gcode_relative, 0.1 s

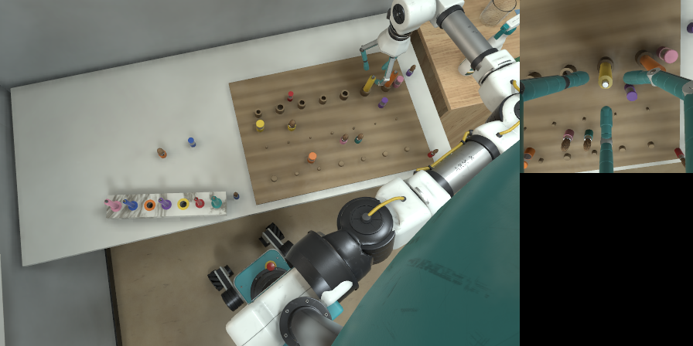R 348 -660 142, 0 0 -100, -91 -40 0, 47, tips 0 -30 199, 26 15 199, -26 15 199. Base. Camera 91 1 1212, 20 -16 -97, -62 -79 0

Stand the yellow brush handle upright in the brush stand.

G91 G1 X0.0 Y0.3 Z-1.4 A0.0 B0.0 C0.0 S46.4
